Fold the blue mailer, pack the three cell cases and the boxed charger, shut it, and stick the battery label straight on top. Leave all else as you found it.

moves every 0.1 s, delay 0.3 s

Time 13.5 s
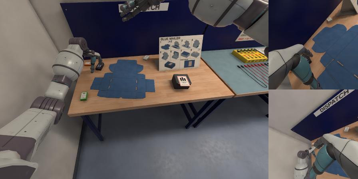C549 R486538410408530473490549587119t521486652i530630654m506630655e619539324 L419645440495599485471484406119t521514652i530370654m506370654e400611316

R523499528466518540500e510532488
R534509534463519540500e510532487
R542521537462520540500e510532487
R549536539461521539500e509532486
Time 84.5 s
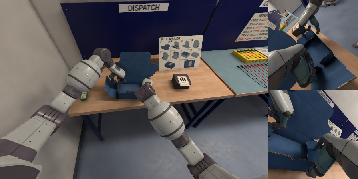C549 R521655383507597525529474592051t521510653i520609654m509554593e579652263 L469646401479598508402479498002t524460633i528431635m509444579e399617310

Lt500498500m500500506
Ri501495501 Lm500499504
Ri501494500
hold
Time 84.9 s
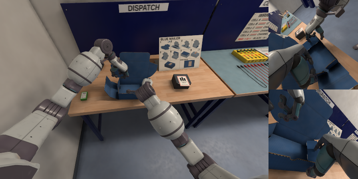C549 R521655383507597525529474592051t521510653i521608655m509554593e579652263 L472638401479598507402479498006t524461633i526423635m509446591e401615313

L502500501m500500501
L502499500
hold
Ri500494500
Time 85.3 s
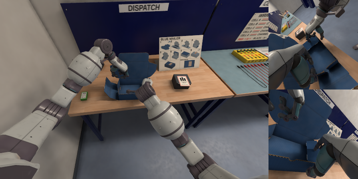C549 R521655383507597525528474592050t521510653i522607655m509554593e579652263 L472638401479598507402479498005t524460633i526424635m509446592e401615313

hold
hold
Lt500500501i499499502
Lt501507508i498489511
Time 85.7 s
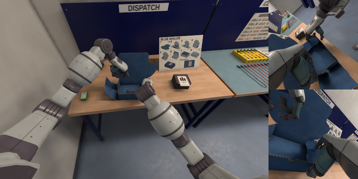C549 R521655383507597525528474592050t521510653i522607654m509554593e579652263 L472638401479598507402479498005t524460633i526424635m509446593e401615313

Ri500494501 Lt500524518i495470519
Lt498543519i496458516
Lt500544510i498464506
Ri499493500 Lt499530501i500477498
Lt498514497
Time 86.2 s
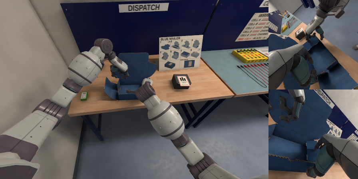C549 R521655383507597525528474592050t521510653i522607655m509554593e579652263 L472638401479598507402479498030t524475647i522402652m509446593e401615313

hold
hold
L491498499499500497500t500493501i500508502
L482496497499500493500t500489502i500512502
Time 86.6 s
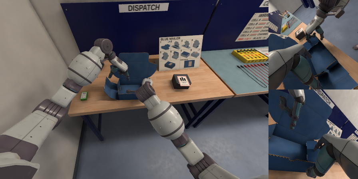C549 R521655383507597525528474592050t521510653i521607655m509554593e579652263 L472638401479598507402479498084t522513652i521371653m509446593e401615313

L475497495499500491500t500487501i500514501
L473500494499499490500t500488500i500512500
Ri501492501 L473502493499499490500t500489500i500510500
L473502493498500490500t500489500i500510500
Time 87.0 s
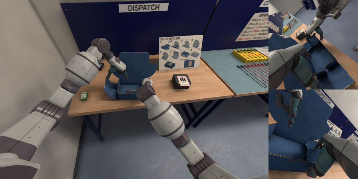C549 R521655383507597525528474592050t521510653i521607654m509554593e579652263 L468637400483598506401484498075t522507653i521378655m509446593e398615311

L474502494498500490500t500489500i500511500
L474502495498500490500t500489500i500511500
L474502495499500490500t500489500i500511500
Ri500493500 L474502494499500490500t500490500i501511500
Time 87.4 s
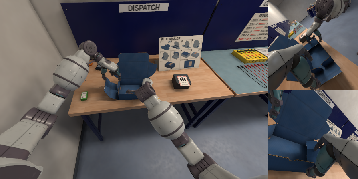C549 R521655383507597525528474592050t521510653i522607655m509554593e580652263 L457637396500600505400500498051t522491653i521395655m509446593e388619301

L474502494498499491500t500491500i501511500
L474502494498499491500t500491500i501511500
L473502494499500490500t500491500i501511500
L474505494499500490500t500490500i501505500
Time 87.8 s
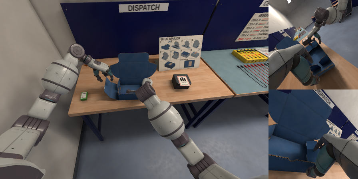C549 R521655383507597525528474592050t521510653i522606655m509554593e580652263 L447637393514599504401514497031t522478653i522408655m509446593e383621294

Ri499493500 L478515495498500491500t500498500i500501500
L485527496498500491500t500493498i501509498m500500499
L498540498499500493500t499500500i500501500m499500500
L509545500500500495500t500496500i500501500
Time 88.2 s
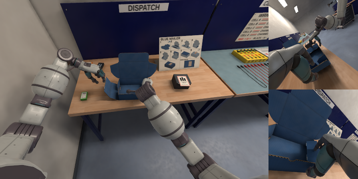C549 R521655383507597525528474592050t521510653i522606655m509554593e580652263 L436638390528596502404528496015t522468653i523419655m509446593e379623287

Ri500492500 L511531501m500500501
L505512501t501494499i501506499m500500499
Lt502484496i503517495m500500496
Lt500499500i499500500m500500501
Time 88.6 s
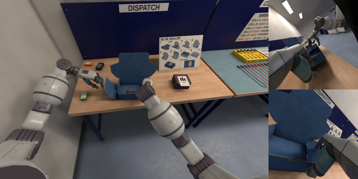C549 R521655383507597525528474592050t521510653i521607655m509554593e580652263 L436653389537593501407537496011t521465653i523422654m508446593e383628283

Li498493502m500500502
L501501501t499508502i498489503
hold
L508497501500500498500
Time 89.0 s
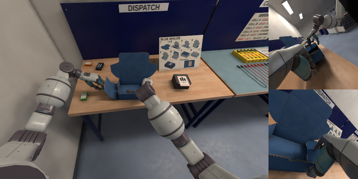C549 R521655383507597525528474592050t521510653i521606655m509554593e580652263 L437654389537593501407537496000t523455651i525432652m508446591e383628283

Ri501492500 L521490501500499495500i500499500
L532485502500499493500
L536484502500500492500
R504510500 L537487503500500491500
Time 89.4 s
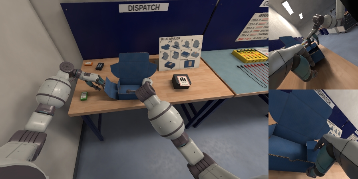C549 R521655383507597525528474592050t521510653i521606655m509554593e580652263 L439653389539592502408539496008t522462653i523422655m508446593e385629283

L537493502501500491500
L537499502501500491500
R503510500 L537504503500500491500
Ri499493500 L532509503500500491500
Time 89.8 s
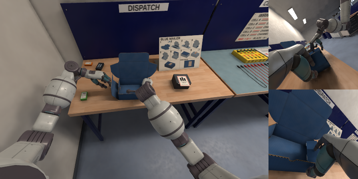C549 R521655383507597525528474592050t521510653i522606654m509554593e580652263 L453647390549587502413549496009t522463653i524422655m508446593e392633285

R504510501 L525513503500500492500i500498500
R505510500 L514516502500500494500i499498501
L504516501501500496500
R503504501i500498500 L494515500501500497500
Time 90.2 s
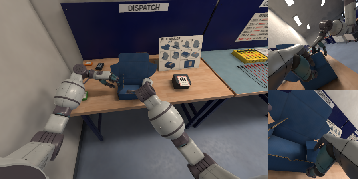C549 R522655383507597525528474592050t521510653i522605654m509554593e580652263 L468648391560580503420560496008t522463653i524422655m508446593e402638285

L485516500
R502504500i500501500 L482517500i501505499
R503504501i500502500 L485517500i501508498
R503504501i499503500 L492516500i502511498
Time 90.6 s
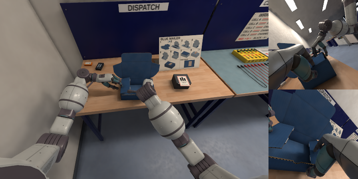C549 R523657383507597523529476593048t521509653i521601654m509554593e580652262 L468653391565576503424565497012t522463653i522415656m508446593e403640283

Ri499503500 L498513500i502511498
Ri499504501 Li502514497
Ri499504500 Li502516497
Ri499505500 Li502517497
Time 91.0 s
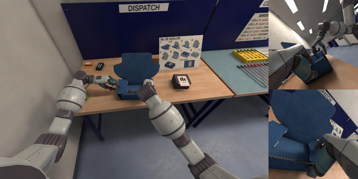C549 R523657383507597522529477593048t521510653i522602654m509554593e580652263 L463655391566575503425566497013t522463653i522413656m508446593e402639284

Ri499506500 L502511500499500503500i503517497
R504502502499498500500i499506500 Li503518496
R505502500499494500500i498507500 L503512501i503519496
R506502499499491500500 Li503519496
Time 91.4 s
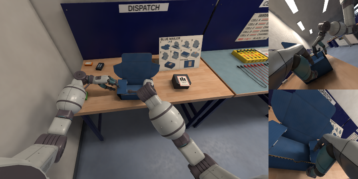C549 R523657383507597522529477593049t521510653i522603655m509554593e580652262 L463655391566575504425566497012t522463653i522415655m508446593e402639284

R506501498499490500500 L504512500i503520496
R508501498499487500500e530492496 L504513500i503520496
R509501497499483501500i499501499e538488495 L504513500
R510502498499481501500i500499499e543484495 Li503520495
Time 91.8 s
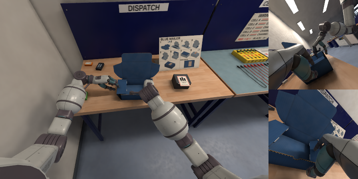C549 R524657382505597523519477595051t521510653i521608655m509554593e587651261 L463655391566575504425567497011t522463653i523417655m508446593e402639284

R511501500500480501500
R511501502500480501500i500496500
R510501504499480501500i500496500 Li503519495
R509501505499479501500i501495500
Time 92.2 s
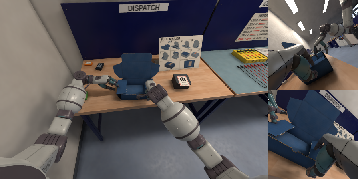C549 R527657380500597523496477597052t521510653i520611654m509554593e602645259 L463655392567575504425567497010t522463653i523420655m508446593e402639284

R510502506499479501500i501496501
R510502506499479501500i501496501 Li503520494
R509501506499480501500
R509501507499480501500
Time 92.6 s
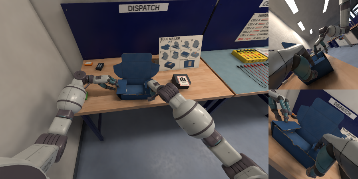C549 R530657381494597522468477592051t521510653i521608654m509554593e618635261 L463655392567575504426567497010t522463653i523420655m508446593e402639284

R508502507500479501500
R508502509500479502500t500503500i500497500 L502515500i503520494
R506501511500479502500t500502500i500498500
R505501513500480502500t500506500i500495500m500500498
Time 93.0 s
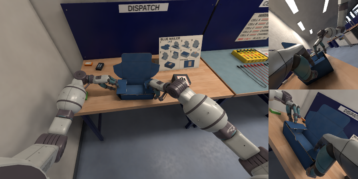C549 R533657382488597519444477579050t521510653i521606655m509554593e629623266 L463655392567575504426567497009t522463653i523420655m508446593e402639284

R504501514500480502500m500500496 L502515500
R503502514500480502500t500506500i500494500
R502501513500479502500t500506500i500494500m500500496
R501502513500479502500t500506500i500494500m500500496
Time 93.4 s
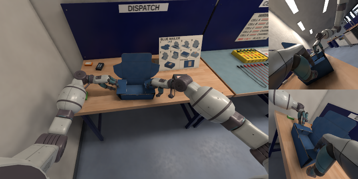C549 R535657386481597516424475560045t521513653i522602655m509554592e634614274 L463655392567575504426567497009t522463653i523421655m508446593e402639284

R500501513500480502500t500505500i500494500
R499501512500480501500t500505499i500494499m500500497 Li503520494
R499501511500479501500t500505499i500494499m500500499
R499501511499479501500t500505499i500495499m500500499
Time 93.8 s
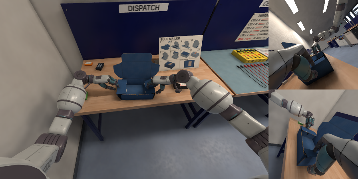C549 R535657390474596511411472535035t521520653i522596655m509554586e629613283 L464655392567575504425567497009t522463653i523421655m508446593e402639284

R498502510499480501500t500504500i500495500
R497503508499484499500
R496507505499491494500t500503500i500496500m500500501
R496509503499497491500t501503500i501496500
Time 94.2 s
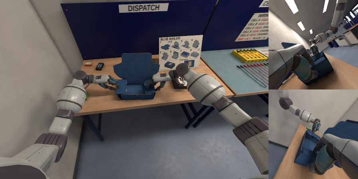C549 R534657393470595503405469508026t521526652i522591654m509554585e620613294 L464655392567575504425567497009t522463653i523421655m508446593e402639284

R497511502500500489500
R498509502500501491500t500503500i500496500
Rt500503500i500496500
Rt500503500i500496500
